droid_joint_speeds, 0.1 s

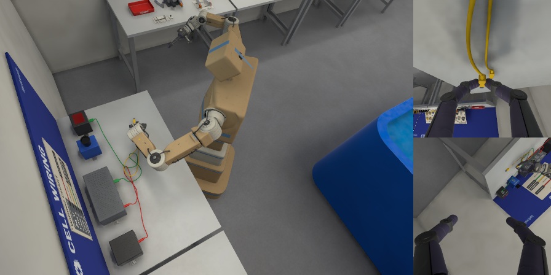R joints 54 78 -56 82 -41 41 14, 471 -399 1001, 50 74 -46, -30 64 71, 92, tips 0 -55 146, 0 54 147. L joints 62 48 -72 92 -50 -2 -29, 468 190 859, 28 -56 -78, 89 45 0, 6, tips 0 12 145, 0 -11 145. Torso joints 504. Base. Camera 21 927 2276, 1 -49 -87, -95 -27 14

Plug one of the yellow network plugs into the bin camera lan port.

[0.00, 0.00, 0.00, 0.01, 0.00, 0.00, 0.00, 0.27, 0.000, 0.000, 0.000, 0.000, 0.000, 0.000, -0.10, 0.15, 0.12, -0.03, 0.14, 0.22, 0.07, 1.00, 0.000, 0.000, 0.000, 0.000, 0.000, 0.000, 0.000, 0.000, 0.000, 0.00]
